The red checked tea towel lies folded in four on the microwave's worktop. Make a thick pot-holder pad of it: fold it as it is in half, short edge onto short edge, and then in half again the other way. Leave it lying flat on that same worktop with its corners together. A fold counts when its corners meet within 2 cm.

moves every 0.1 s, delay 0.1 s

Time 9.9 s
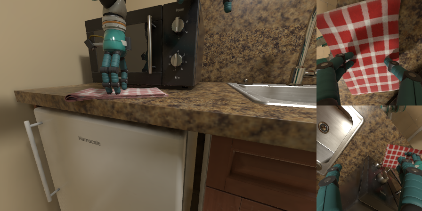C515 R531455343500600500408500461126t500425646i512574647m488574647e498420280 L471510343500600500503500600072t500544646i512456646m488455646e434450278

L496503499500482500500m500501500
L497503499500481500500
L498503499500481500500
L499503499500481500500i500498501
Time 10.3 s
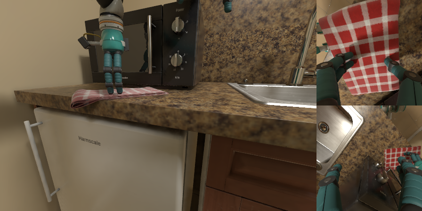C515 R531455343500600500408500461126t500425646i512574647m488574647e498420280 L469510343500600500476500597072t500544646i512455646m488455646e432449278

L501503499500481500500t500502500
L502503500500481500500
L502503500500481500500m500501500
L502503499500482500500i500499500
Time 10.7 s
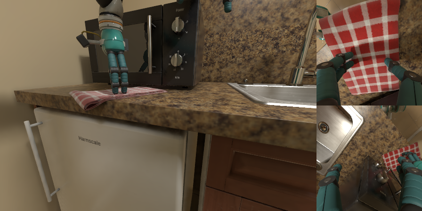C515 R531455343500600500408500461126t500425646i512574647m488574647e498420280 L469510343500600500450500587072t500545646i512455647m488455646e432448277

L501503499500482500500
L501503499500481500500m500501501
L502503500500483501500
L502503500500487501500t500501499
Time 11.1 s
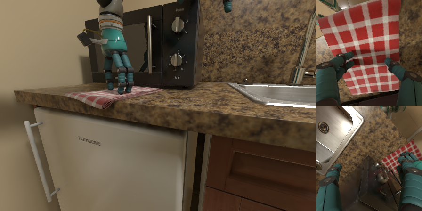C515 R531455343500600500408500461126t500425646i512574647m488574647e498420280 L469510342500600500429500571072t500545646i512456647m488456647e432448277

L501503500500491500500
hold
hold
hold
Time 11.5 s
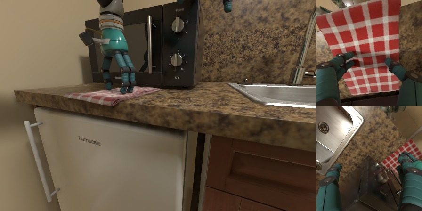C515 R531455343500600500408500461126t500425646i512574647m488574647e498420280 L470510342501600499423501563072t500546645i512456647m488456647e432447277

Lt500500501m500501500
L501503500500499501500
L500503499500497501500
L500503498501496500500
L500503497501496500500
L500503497500497500500
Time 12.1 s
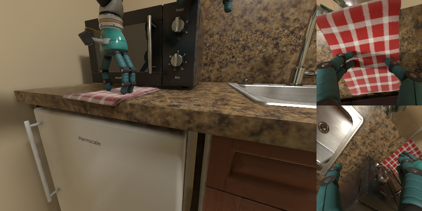C515 R531455343500600500408500461126t500425646i512574647m488574647e498420280 L470510341501600500421501561072t500545646i512456647m488457647e432447277

L500503498500498501500
Lm500499500
hold
Li500497500
hold
L500495499t500502500i500495500m500497500
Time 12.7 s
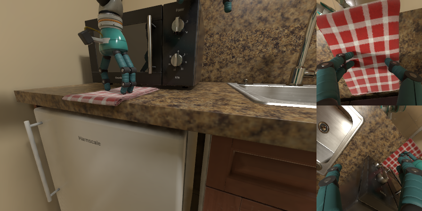C515 R531455343500600500408500461126t500425646i512574647m488574647e498420280 L469510341500600500419500558072t500545646i512456647m488456647e431446277

L499485497i500495500
L498481494502507500500i500497500
L497485490505519501500i500501500m500499500
L496489487508527502500
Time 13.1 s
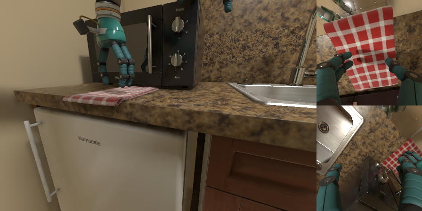C515 R531455343500600500408500461126t500425646i512574647m488574647e498420280 L469504339500600502423499564077t500547646i512452647m488454647e429443275

L495492485510530503500i500502500
L493494482510532503500
L492495479509532502500
L492495476509531502500
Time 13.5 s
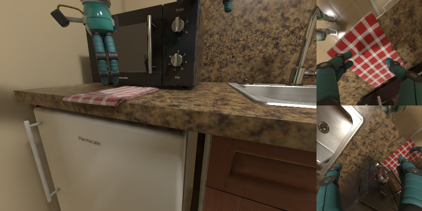C515 R531455343500600500408500461126t500425646i512574647m488574647e498420280 L466501332500599517460485590076t500547646i512454647m488454647e417437269

L491497474509531503500
L490498471509531503500
L489498469509531502500e465498471
L489499470508529502500
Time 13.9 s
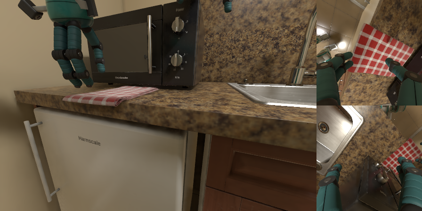C515 R531455343500600500408500461126t500425646i512574647m488574647e498420280 L462500321507595530506470595076t500547646i512454647m488454647e402435259

L490500473506524502500
L493501481504516501500
L497500492
L500500498500502500500
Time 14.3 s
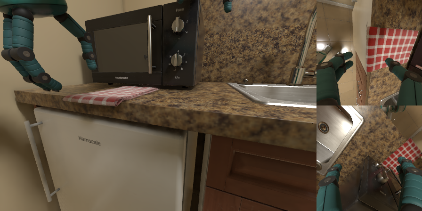C515 R531455343500600500408500461126t500425646i512574647m488574647e498420280 L459500311514593535535462586076t500547646i512454647m488454647e390436248

hold
hold
L500512504507497497500t500496500i500505500m500505500
L502523507515496494500
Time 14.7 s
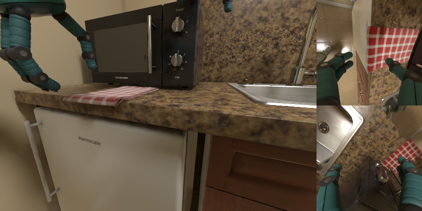C515 R531455343500600500408500461126t500425646i512574647m488574647e498420280 L459500311515592536535461585076t500547646i512454647m488454647e389436248

L503527506518497493500i500505500m500505500
L504525506517499493500t500496500i500505500m500505500
L504523507514500494500t500496500i500505500m500505500e491524500
L505518509511501496500t500496500i500505500m500505500
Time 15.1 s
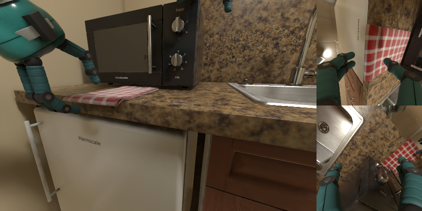C515 R531455343500600500408500461126t500425646i512574647m488574647e498420280 L460511315521579558527439574066t500543646i512460647m488460647e384445246

L506512513506501498500t500495500i500505500m500505500
L506507516t500495500i500505500m500505500
L505500514t500495500i500505500m500505500
L503496507t500495500i500505500m500505500
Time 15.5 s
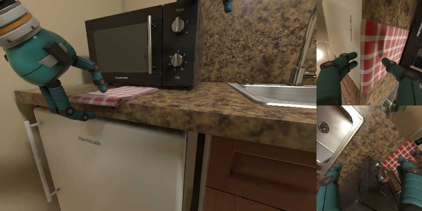C515 R531455343500600500408500461126t500425646i512574647m488574647e498420280 L463516321524574563526433569055t500537646i512465647m488465647e385452249

L501493502t500495500i500505500m500505500
L499492500t500495500i500505500m500505500
L499491499t500495500i500505500m500505500
L499491498t500495500i500505500m500505500
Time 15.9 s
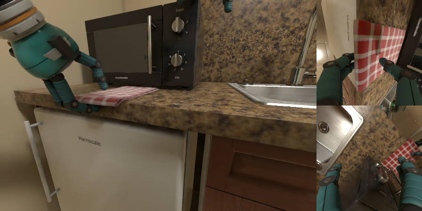C515 R531455343500600500408500461126t500425646i512574647m488574647e498420280 L463513322524574563526433569044t500532646i512470647m488471647e386451250

L499491498t500495500i500505500m500505500
L499491498t500494500i500505500m500505500
L500492499t500495500i500505500m500505500e500493498
L500494500t500495500i500505500m500505500e502494498
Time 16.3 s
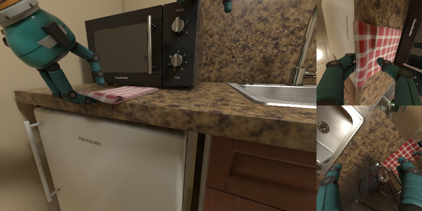C515 R531455343500600500408500461126t500425646i512574647m488574647e498420280 L463509321524574563526432569032t500525646i512476647m488476647e385448248

Lt500495500i500505500m500505500e502496500
L500501499t500495500i500505500m500505500
L500501499t500495500i500505500m500505500
Lt500495500i500505500m500505500
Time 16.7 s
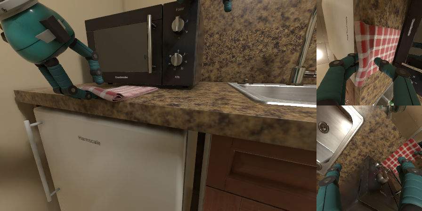C515 R531455343500600500408500461126t500425646i512574647m488574647e498419280 L463507321524574563526432569021t500520646i512481647m488482647e385446248

L500502499t500495500i500505500m500505500
L499502498t500495500i500505500m500505500
L499502497t500495500i500506500m500505500
L499502498t500495500i500506500m500505500
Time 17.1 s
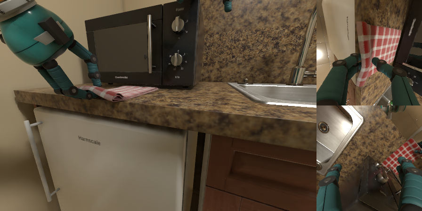C515 R531455343500600500408500461126t500425646i512574647m488574647e498419280 L462508320524574563526432569010t500514646i512487647m488487647e385447248

L499502499t500495500i500506500m500506500
L499501499t500495500i500506500m500506500
Lt500494500i500506500m500506500
Lt500494499i500507499m500507499
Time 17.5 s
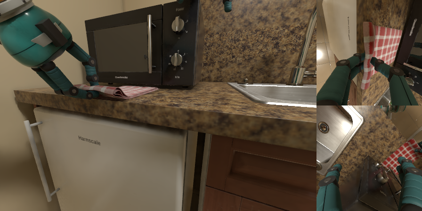C515 R531455343500600500408500461126t500425646i512574647m488574647e498419280 L462509319524574563526432569001t500510646i512492647m488492647e384447247

Lt500497499i500507499m500507499
Lt500494497i500505498m500505498
Lt500490496i500507497m500507497
Lt500486494i500509495m500509495
Lt500486494
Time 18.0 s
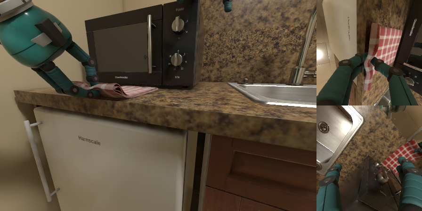C515 R531455343500600500408500461126t500425646i512574647m488574647e498419280 L462509319524574563526432569000t500510647i512495648m488494648e384447247

hold
Lm500509496
hold
L500498500
L499489499497499502500
L499479498493499503500
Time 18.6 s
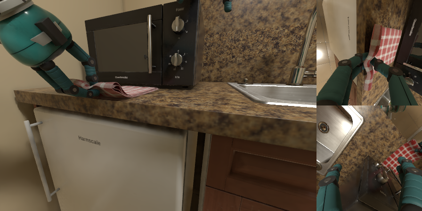C515 R531455343500600500408500461126t500425646i512574647m488574647e498419280 L462508319524574563526433570000t500509647i512495647m488494647e384447247

L499472498490500504500
L499470498488500505500e514472501
L500469500486500506500e517472504
L501470502485500506500
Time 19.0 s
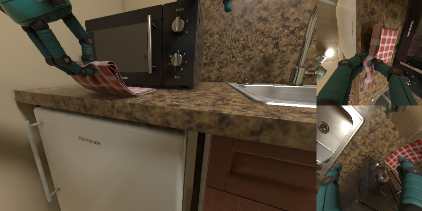C515 R531455343500600500408500461126t500425646i512574647m488574647e498420280 L461496318518584551529446579000t500509647i512495647m488494647e388437247

L501473503485500505500
L501477502487500504500
L501487501
L501496500498500501500
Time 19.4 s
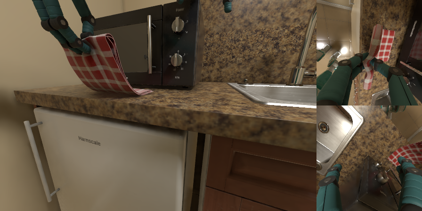C515 R531455343500600500408500461126t500425646i512574647m488574647e498420280 L462486319513593534532464587000t500509647i512495647m488494647e396430251

hold
hold
hold
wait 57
L504501511495501502500
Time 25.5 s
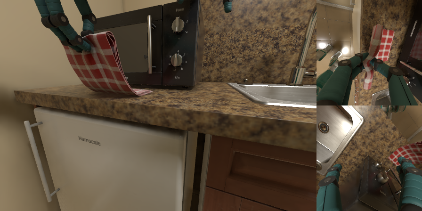C515 R531455343500600500408500461126t500425646i512574647m488574647e498420280 L462485319512594532533465588000t500509647i512495647m488494647e397429251

L508504522490501504500
L512509529486501505500
L512511531485501506500
L512513530486502506500
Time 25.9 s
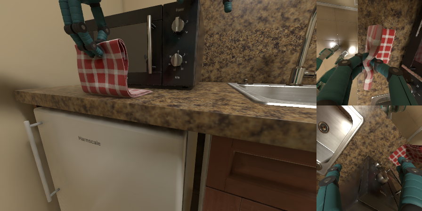C515 R531455343500600500408500461126t500425646i512574647m488574647e498420280 L465488328507598517535482592000t500509647i512495647m488494647e407431261

L512516528487501505500
L512519526490500504500
L511521525494500503500
L509524522496500502500
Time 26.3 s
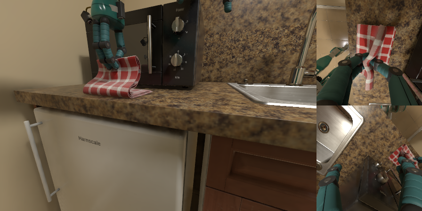C515 R531455343500600500408500461126t500425646i512574647m488574647e498420280 L471495339500600499538501593000t500509647i512495647m488494647e430440274

L508525520496500502500
L507523516497499502500
L506518511498499502500
L503510506499500501500
